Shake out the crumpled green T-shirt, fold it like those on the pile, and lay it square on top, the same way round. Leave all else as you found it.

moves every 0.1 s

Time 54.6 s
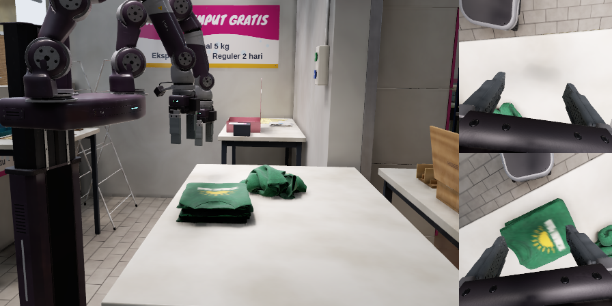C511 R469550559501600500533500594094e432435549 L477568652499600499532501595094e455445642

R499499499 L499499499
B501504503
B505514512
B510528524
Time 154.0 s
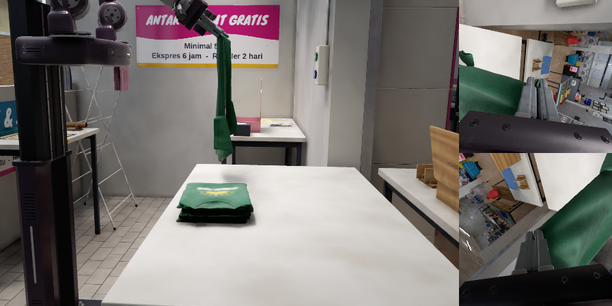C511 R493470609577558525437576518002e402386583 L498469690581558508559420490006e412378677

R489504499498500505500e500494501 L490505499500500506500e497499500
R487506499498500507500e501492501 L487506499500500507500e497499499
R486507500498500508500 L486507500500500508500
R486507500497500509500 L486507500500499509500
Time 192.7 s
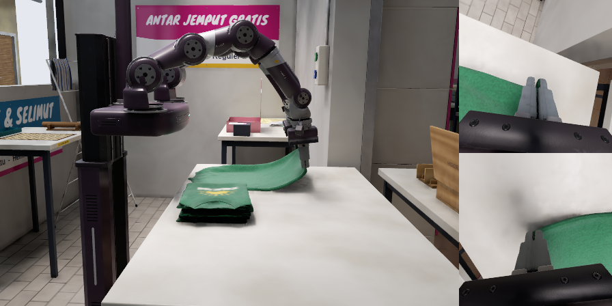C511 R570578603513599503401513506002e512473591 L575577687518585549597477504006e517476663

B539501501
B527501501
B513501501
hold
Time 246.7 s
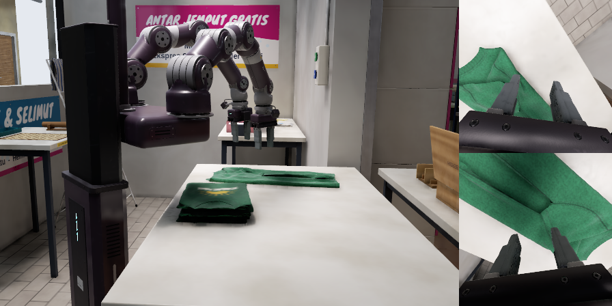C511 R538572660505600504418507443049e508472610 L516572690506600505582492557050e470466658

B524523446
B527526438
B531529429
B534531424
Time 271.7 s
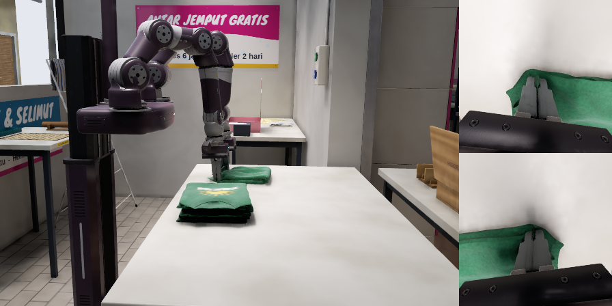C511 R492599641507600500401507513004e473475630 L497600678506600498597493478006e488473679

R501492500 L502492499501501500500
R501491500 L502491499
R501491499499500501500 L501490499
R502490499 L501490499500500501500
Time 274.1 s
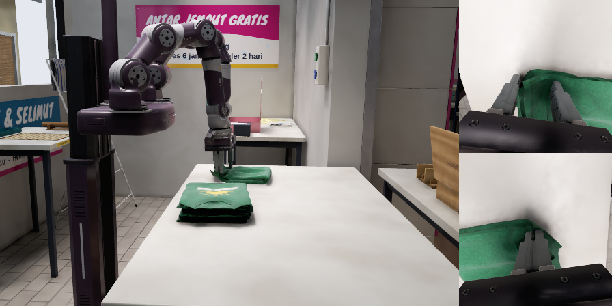C511 R494592641505600499401505513004e475468630 L494597679500600500598500479052e484470679

L490500501500500500516
L490500501500500499500
L491500501500500498500
L493501501500500496500
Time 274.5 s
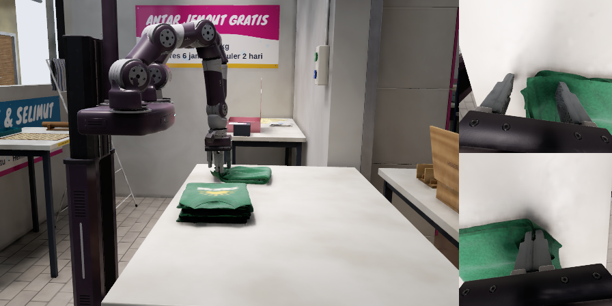C511 R494592641505600499401505513004e476468630 L491597679501600500598499479068e481470680

L497502500499500494500
L499503499498500493500
L500503499498500492500
L500503500499500493500
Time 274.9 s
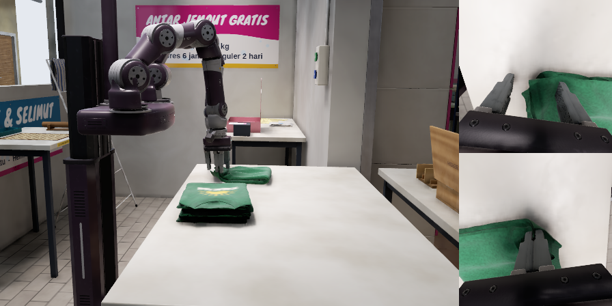C511 R494592641505600499401505513004e476468630 L490599680511599497597489479068e479472681

L499502500499500494500
L499501499499500496500
hold
L499499499
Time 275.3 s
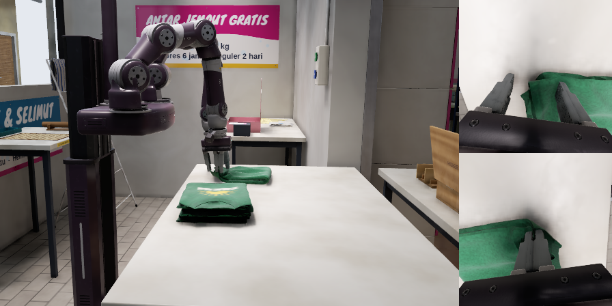C511 R494592641505600499401505512004e476468630 L490600680517599496596483479068e478473682

hold
hold
L499500500
L499501500500501500500
hold
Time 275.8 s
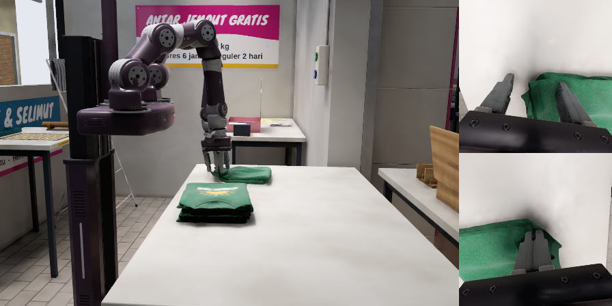C511 R494592641505600499401505512004e476468630 L490600680517599496596483478068e478473682

L500501499
L500501499
L499501499
hold
hold
L499501499
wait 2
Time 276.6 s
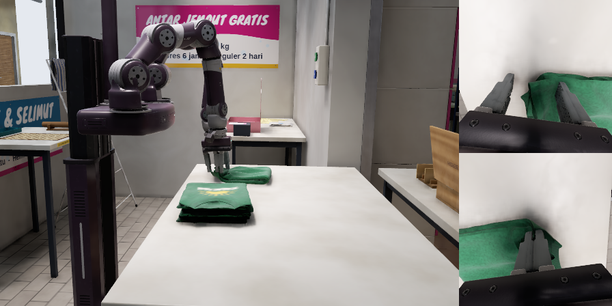C511 R494592641505600499401505513004e476468630 L490600680516599496596483478068e479474682

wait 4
L500501499500500499495
hold
L502501499500500499490
L503500499500500498500
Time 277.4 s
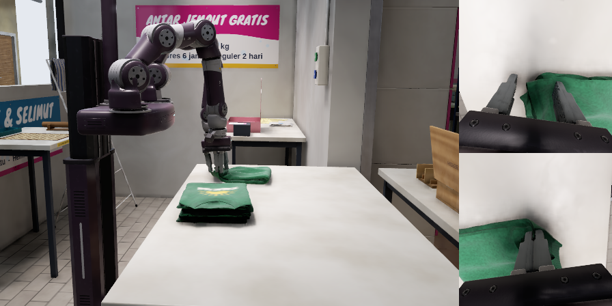C511 R493592641505600499401505513004e476468630 L490601680516599496596483478058e479474682

L504500498500500498495
L504500498500500498500
L503500498500500498495
L504500498499499497500
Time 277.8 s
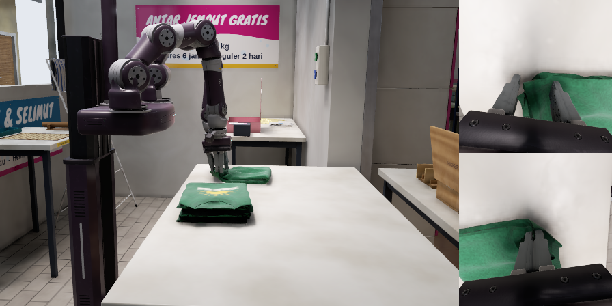C511 R494592641505600499401505513004e476468630 L492601679518598496596481478048e479474681

L502500499499499498495
L503500499
L502500498500500498492
L503500498500500497500
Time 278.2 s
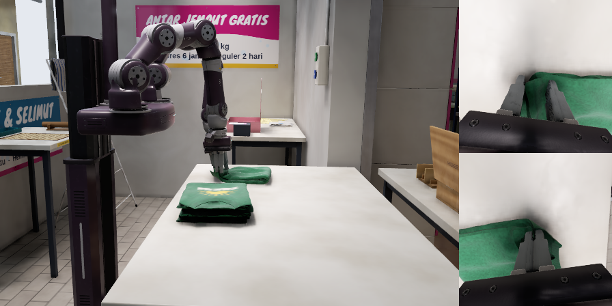C511 R494592641505600499401505513004e476468630 L493601679520598496595479479035e479474682

L502500499500500497497
L503500499499500497500
L503500499499500497494
L504500498499500496500
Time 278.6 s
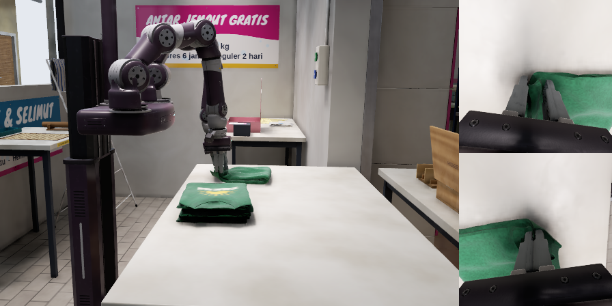C511 R493592641505600499401506513004e476468630 L494601679524597495594475478026e479475682

L503499498499500496495
L503500498499500496500
L502500499499500496495
L502500499500500496500
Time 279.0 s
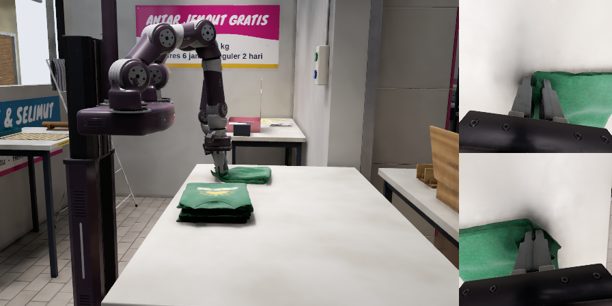C511 R494592641505600499401505513004e476468630 L495601678529595493593470479017e478476682

L503499499500500497494
L504499499
L502499499500500500494
L502500499500500500494
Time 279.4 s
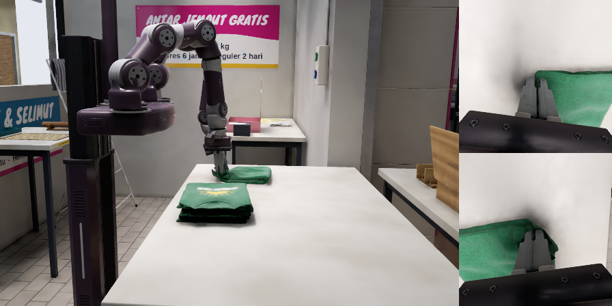C511 R494592641505600499401505513004e476468630 L497601678532595493592468479006e478476682

L503500499
hold
hold
L500500499
hold
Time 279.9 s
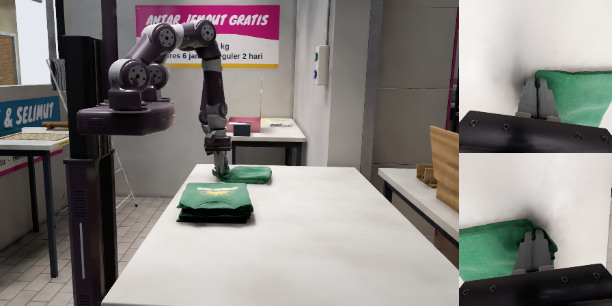C511 R494592641505600499401505513004e476468630 L498601678532595493592467479006e478476682

hold
hold
L500501500
hold
hold
L499500499
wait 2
R499498499 L499497500501499501500
R500496499 L500492499
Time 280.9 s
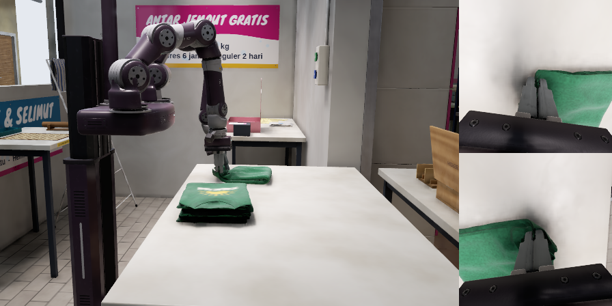C511 R494592641505600499401505513004e476468630 L498600678532595493592468479006e478476682

R500493499500499498500 L501487499502500502500
R500492499 L501483499502500503500
R500491500500500497500 L501481499502499503500
R500490499 L502481499502499503500
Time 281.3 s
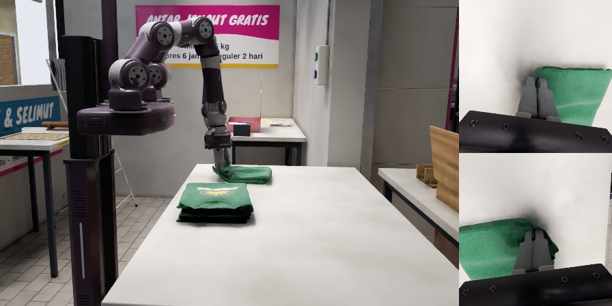C511 R494589641508600499401508512004e473466629 L499594678528596496593471479006e476469680

R501489499500500498500 L502481499502500503500
R501489499500499498500 L502482499502500503500
R501487499 L504481499501500502500
R502485499500500499500 L504482499501500502500
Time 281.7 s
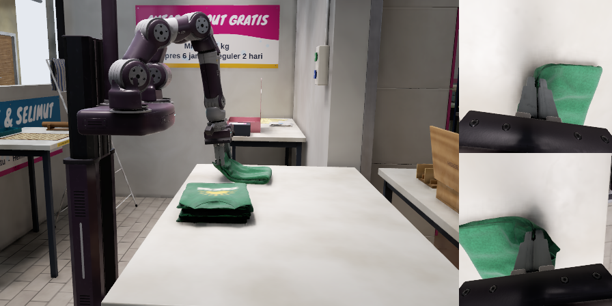C511 R495584640511599499401511511004e471462627 L500586678525597498594475479006e472462680

R504484499 L504482499500500502500
R504484499 L505482498500500502500
R505483499500500499500e498493498 L505482499500500502500e497485500
R505482499e494488493 L505482499500500502500e498486500
